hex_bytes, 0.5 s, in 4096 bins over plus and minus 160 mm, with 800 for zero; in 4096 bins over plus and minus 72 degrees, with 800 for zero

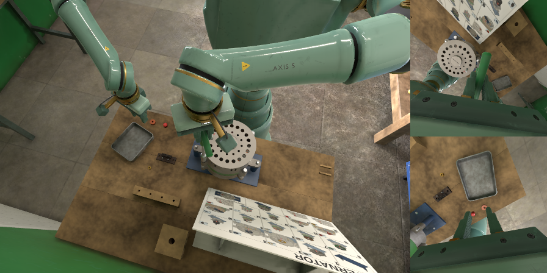R -217 683 383, 0 100 1, -82 0 58, 33. L -3 480 219, 0 100 0, -97 0 -26, 14. Base. Camera 1574, 0 91 41, 100 0 0

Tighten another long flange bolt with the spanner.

800800800800800800B357F58058037FC80AE54FFF800800800
